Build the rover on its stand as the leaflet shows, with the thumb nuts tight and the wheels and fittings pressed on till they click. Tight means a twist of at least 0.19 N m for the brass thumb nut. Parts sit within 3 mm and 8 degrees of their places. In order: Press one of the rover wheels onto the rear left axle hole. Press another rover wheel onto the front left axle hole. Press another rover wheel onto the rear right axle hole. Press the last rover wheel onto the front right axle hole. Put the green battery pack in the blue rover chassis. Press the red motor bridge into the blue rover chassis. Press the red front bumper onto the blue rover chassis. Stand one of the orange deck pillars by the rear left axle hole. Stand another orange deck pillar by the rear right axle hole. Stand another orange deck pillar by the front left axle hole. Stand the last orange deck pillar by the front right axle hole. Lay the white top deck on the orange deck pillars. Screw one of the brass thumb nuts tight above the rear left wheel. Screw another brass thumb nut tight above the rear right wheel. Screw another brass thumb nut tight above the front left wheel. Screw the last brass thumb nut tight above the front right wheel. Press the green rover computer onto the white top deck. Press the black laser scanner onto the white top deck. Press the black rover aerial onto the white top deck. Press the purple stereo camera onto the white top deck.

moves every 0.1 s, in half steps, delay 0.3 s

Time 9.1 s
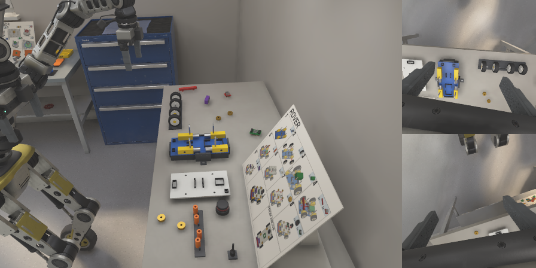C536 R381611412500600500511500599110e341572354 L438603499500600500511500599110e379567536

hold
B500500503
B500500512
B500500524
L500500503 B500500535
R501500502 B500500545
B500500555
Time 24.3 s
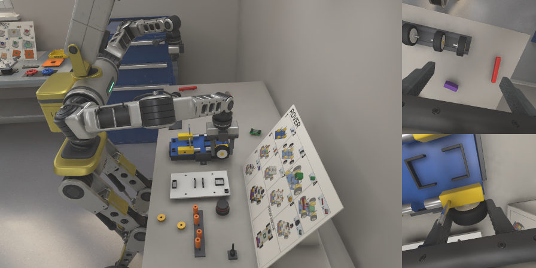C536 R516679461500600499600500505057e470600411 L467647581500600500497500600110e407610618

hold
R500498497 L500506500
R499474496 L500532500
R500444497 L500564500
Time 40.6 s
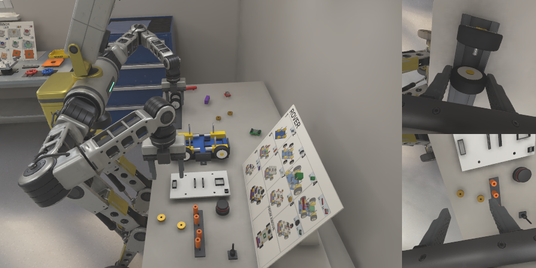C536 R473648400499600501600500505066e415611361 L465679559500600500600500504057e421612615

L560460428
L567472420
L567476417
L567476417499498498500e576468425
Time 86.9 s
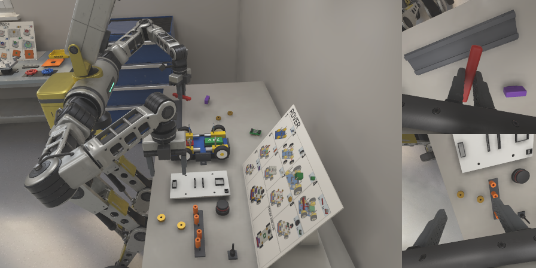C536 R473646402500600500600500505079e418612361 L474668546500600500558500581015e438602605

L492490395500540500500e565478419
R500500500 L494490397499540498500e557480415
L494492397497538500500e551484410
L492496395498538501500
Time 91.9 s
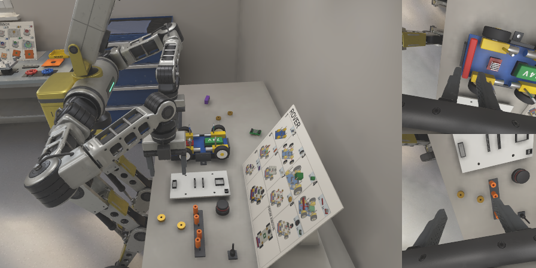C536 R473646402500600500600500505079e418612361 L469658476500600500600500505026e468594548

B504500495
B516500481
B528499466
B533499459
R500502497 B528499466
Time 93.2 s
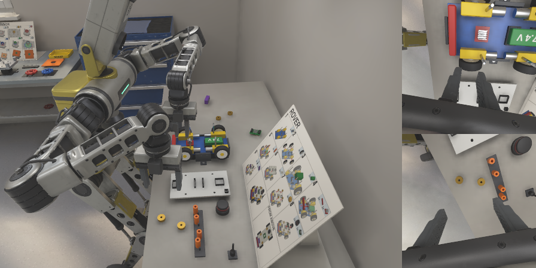C536 R467647385499600500599501483079e401612357 L478658458500600500599500484026e493594527

B500500485
R503500500
hold
hold
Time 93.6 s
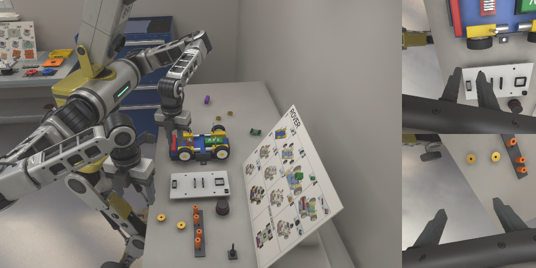C536 R453647378500600500596500471079e387612358 L474658449500600500596500471026e497594517

hold
hold
R500528500 L501468504
R500560500 L504440512
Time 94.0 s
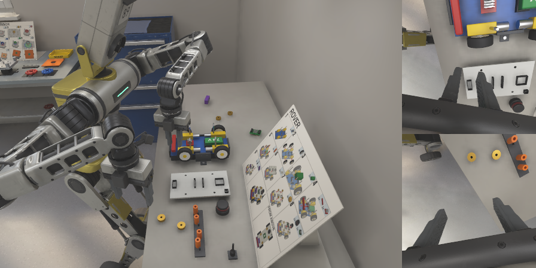C536 R453647378499600500596500471079e387612358 L474658449500600500596500471026e497594517

R500582500 L517450546
R500594500 L528474583e512488588
R501598502 L535490600e512498606
R503596503 L536496605e507508610
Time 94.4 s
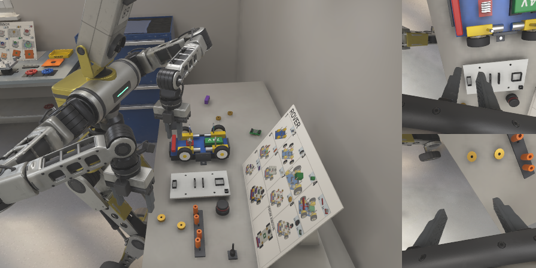C536 R453658377499600500596501471079e386615358 L475649454500600499596500471026e497591523

R515584509 L536498605e500514611
R532562518499498498500 L533500604e491518610
R555520530499496498500 L534500606e481522610
R574482540500494497500 L536500605e472526608
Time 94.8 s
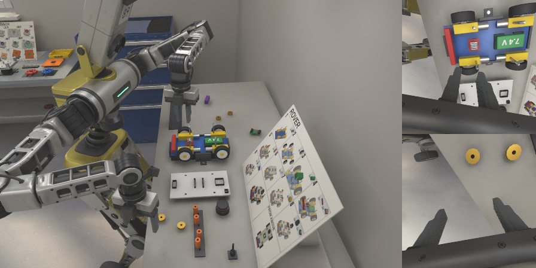C536 R455679378499600500596501471079e386618358 L483647476500600499596499471026e498592548

R585470547502494499500 L536500605e464530604
R585476547500494500460 L536500605e455532601
R585484547500494500460 L536500605
R585490547502494499463e594476530 L535500603
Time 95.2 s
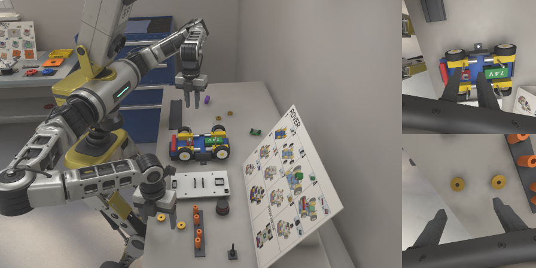C536 R467680385500600500597500474079e399614357 L490647497500600499596500471026e494596566

R571496540502494499500 L535498603
R554498528 L538498603
R528500516 L536498602
L535500600
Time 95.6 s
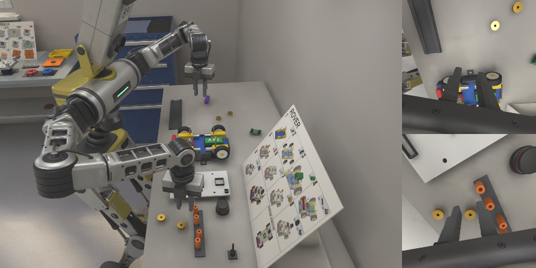C536 R488676397499600500598501479027e425607364 L499647523500600499596500471026e479606592

L529500587
L523498566
L515498537
hold
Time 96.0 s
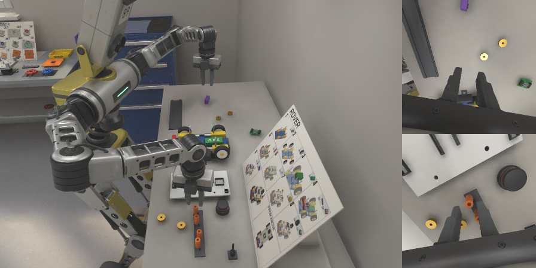C536 R491676399500600500598500480027e429607366 L506647545500600499596500471026e467614602

hold
hold
hold
hold
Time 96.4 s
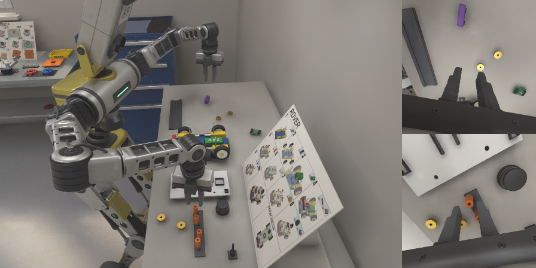C536 R491676399500600500598500480027e429607366 L507647549500600499596500471026e465615603

hold
R501510502
R501520502
R501522502498500501500
R500520500
R500518500
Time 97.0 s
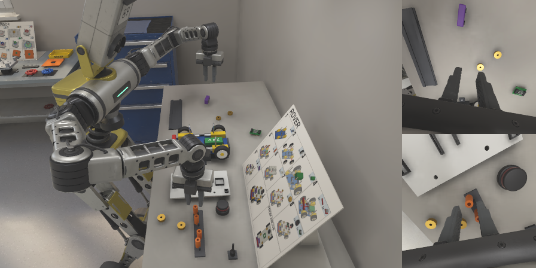C536 R491677399500600500598500480027e429607366 L507647549500600500596500471026e465615603

R500516500
R500510500
R500504500
hold
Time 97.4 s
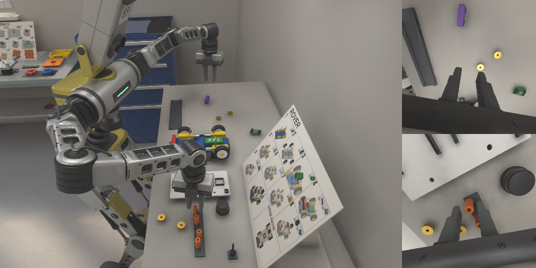C536 R491682399500600500598500480027e430609366 L507647549500600500596500471026e465615603

R500500500500500500473
hold
hold
hold
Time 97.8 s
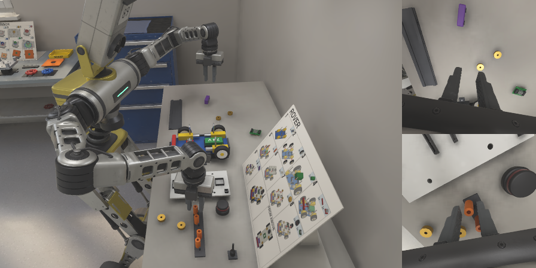C536 R491683399500600500598500480025e430609366 L507647549500600500596500471026e465615603

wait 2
R500470500
R502438506
R508430532
R518440563500498500500e531464526
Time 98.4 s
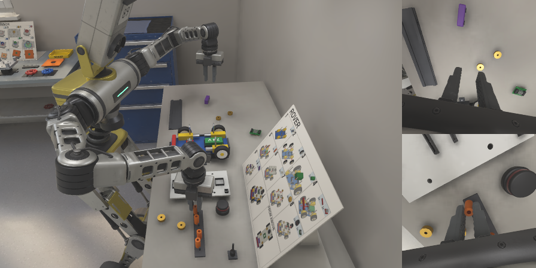C536 R491681399500600500598500480014e430609366 L507647549500600500596500471026e465615603

R524454584
R527466594
R528472598
R527474599
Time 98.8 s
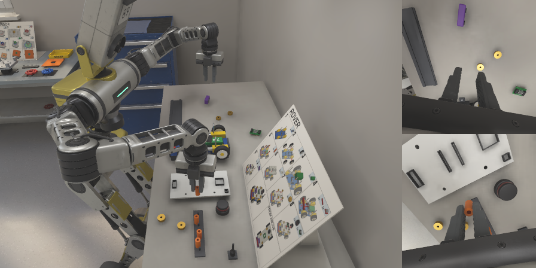C536 R495667411500600500598500481014e436601371 L507647549500600500596500471026e465615603

R527474599e552476561
R528472598
R528472598
R525474598
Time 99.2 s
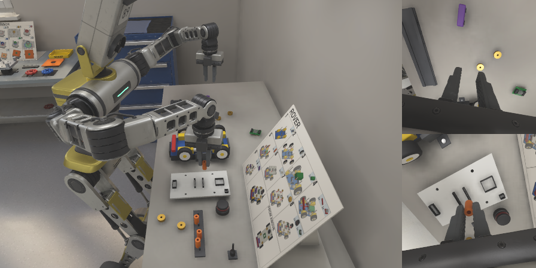C536 R501661434500600499598500481014e449597384 L507647549500600500596500471026e465615603

R525474598
R526478592
R520500569
R512522544
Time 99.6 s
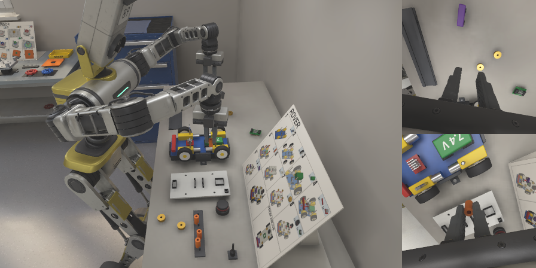C536 R506656453500600499598500480014e457595397 L507647549500600500596500471026e465615603

R506518521
hold
hold
hold
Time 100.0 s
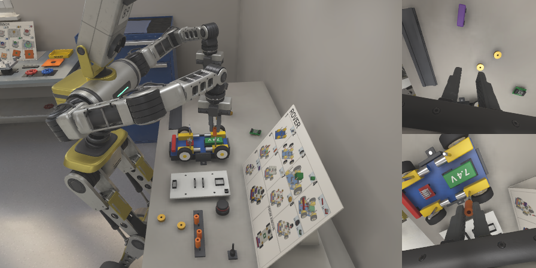C536 R510657467500600500598500481014e464596411 L507647549500600500596500471026e465615603

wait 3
R502508499
R503514497
R502516499
R500516500
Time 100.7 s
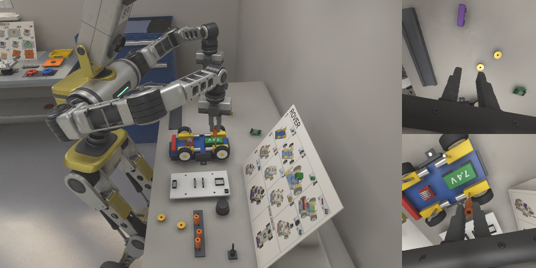C536 R510657467500600500598500481014e464596411 L507647549500600499596500471026e465615603

R500528500
R500538500
R500540500
R500538500
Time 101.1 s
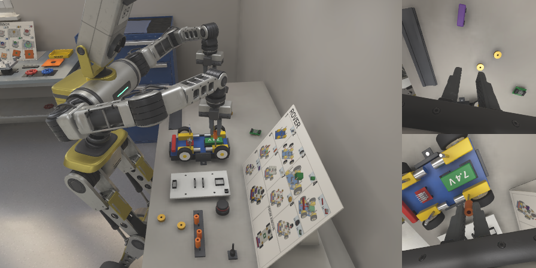C536 R510662466500600500598500481014e465598411 L507647549500600499596500471026e465615603

R500528500e501504502
R500520500e501502502
hold
R500504500
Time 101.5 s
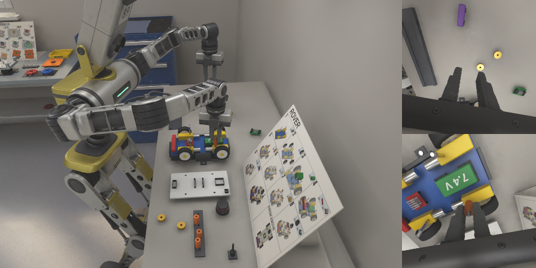C536 R510670466500600500598500481014e466601411 L507647549500600500596500471026e465615603

hold
hold
R500502500
R500500500500500500511
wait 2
L500500500
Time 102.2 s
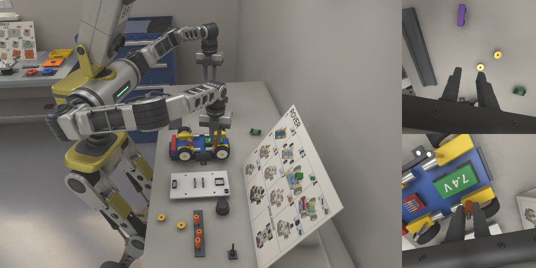C536 R510671466500600500598500481014e466602411 L507647549500600500596500471026e465615603

R500494500
R500470500
R499448496
R494450471
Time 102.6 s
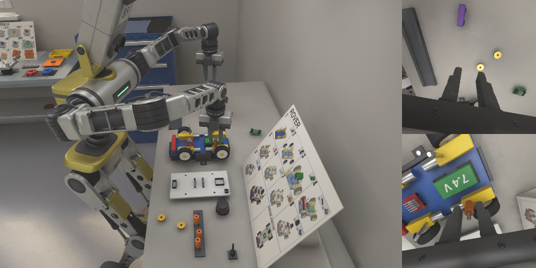C536 R510670466500600500598500481025e466602411 L507647549500600499596500471026e465615603

R487466443
R483492421500498500500
R479514411500498500503
R476524406501498502500
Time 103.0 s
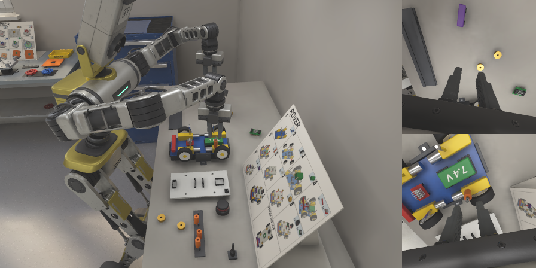C536 R509660460500600500598500480025e462597405 L507647549500600499596500471026e465615603

R477524405
R478522407500498500500e454508437
R478524407e449506441
R478522407498498501500
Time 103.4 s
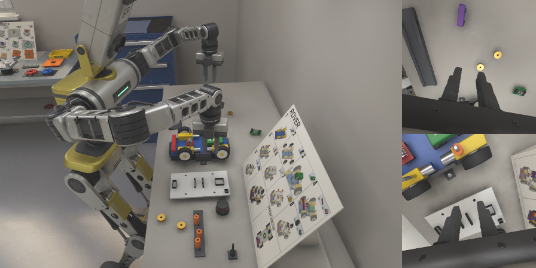C536 R504664439500600501598500482028e454599388 L507647549500600499596500471026e465615603

R477522405498498501500
R477524405
R477524405500498500500
R478522407
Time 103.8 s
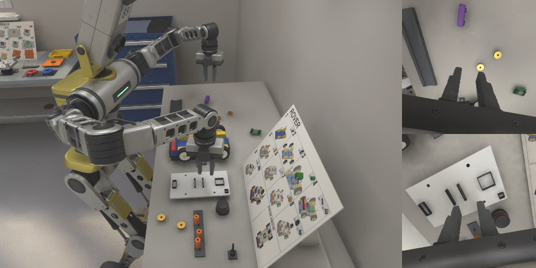C536 R499670418500600500599500484028e442602375 L507647549500600499596500471026e465615603

R478522410
R482520424498498501500
R487514443e474502487
R493506469e484500493
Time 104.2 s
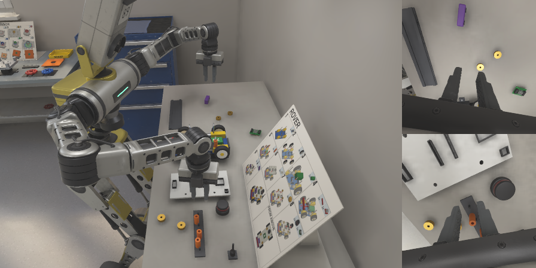C536 R494675398500600501599500485028e430607366 L507647549500600499596500471026e465615603

R498500491e496500498
R499502498500500500500
hold
R500500500
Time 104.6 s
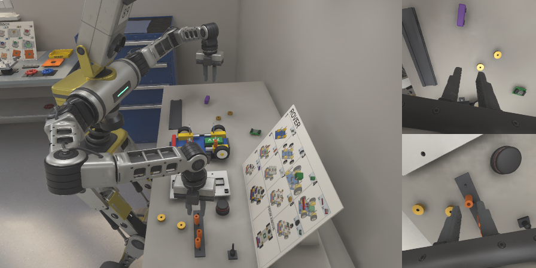C536 R492677390500600500599500486028e426607364 L507647549500600499596500471026e465615603

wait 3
R501510502
R501518504
R500520503
R500520500
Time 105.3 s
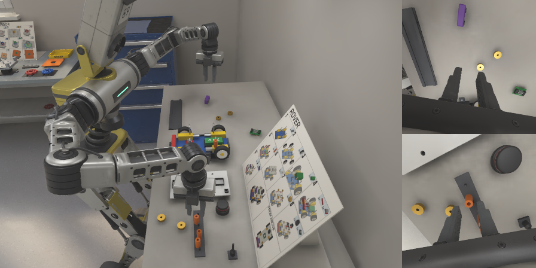C536 R492677390500600500599500486028e426608364 L507647549500600499596500471026e465615603

R500520500
R500516500
R500510500
hold
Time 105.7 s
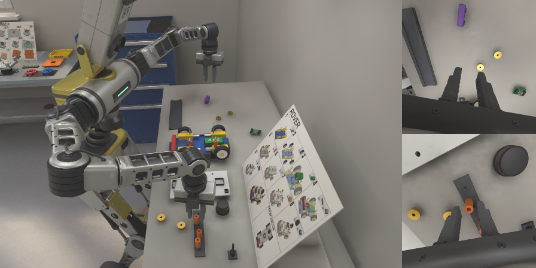C536 R492682390500600500599500486028e427609364 L507647549500600500596500471026e465615603

hold
R500500500500500500472
hold
hold
hold
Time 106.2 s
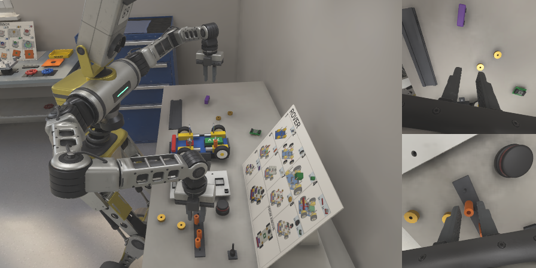C536 R492683390500600500599500486028e427610364 L507647549500600499596500471026e465615603

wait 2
R500470500
R501440504
R506434529
R509442559
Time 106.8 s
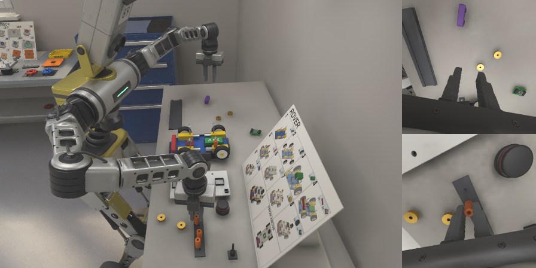C536 R492683390500600500599500486014e427609364 L507647549500600500596500471026e465615603

R514458581e537468527
R516472593
R517478597
R518478599
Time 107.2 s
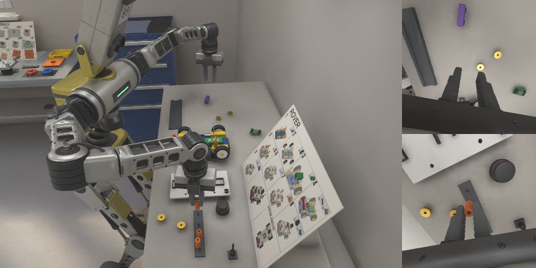C536 R494669399500600500599500485014e431603368 L507647549500600500596500471026e465615603

R518478599
R517480597
R517480597e551478559
R518478596
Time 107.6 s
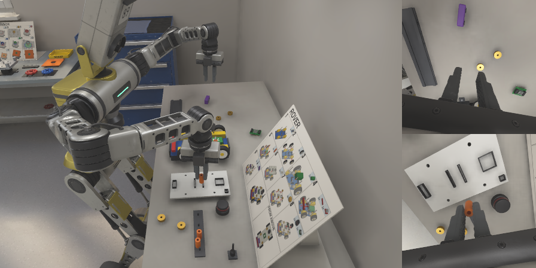C536 R498664421500600500599500486014e443599378 L507647549500600500596500471026e465615603

R518478599
R517478597
R517480597
R517482597
